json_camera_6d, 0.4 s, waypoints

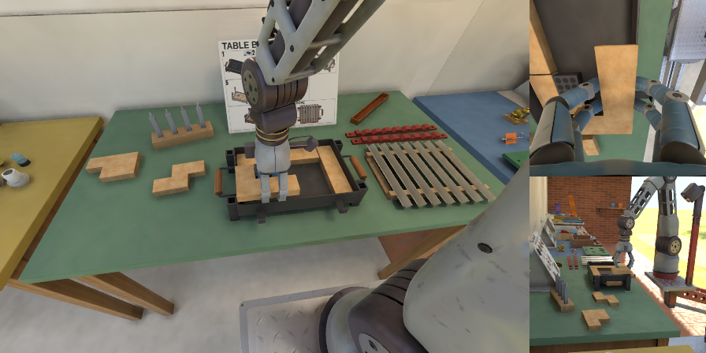R 14 22 505, 0 65 76, 13 76 -64, 41, tips 18 -28 146, 18 29 146, -18 29 146, -18 -28 146. Base. Camera 503, 0 -65 -76
{"arm": {"position": [0.014, 0.022, 0.505], "rotation": [0.992, -0.098, 0.082, 0.128, 0.756, -0.643], "gripper": 0.041, "thumb": [0.018, -0.028, 0.146], "index": [0.018, 0.029, 0.146], "middle": [-0.018, 0.029, 0.146], "ring": [-0.018, -0.028, 0.146]}, "base": [0.000, 0.000, 0.000]}

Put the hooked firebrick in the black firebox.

{"arm": {"position": [0.015, 0.027, 0.510], "rotation": [0.991, -0.087, 0.101, 0.131, 0.757, -0.640], "gripper": 0.026, "thumb": [0.018, -0.001, 0.135], "index": [0.018, -0.010, 0.128], "middle": [-0.018, -0.010, 0.128], "ring": [-0.018, 0.010, 0.128]}, "base": [0.000, 0.000, 0.000]}
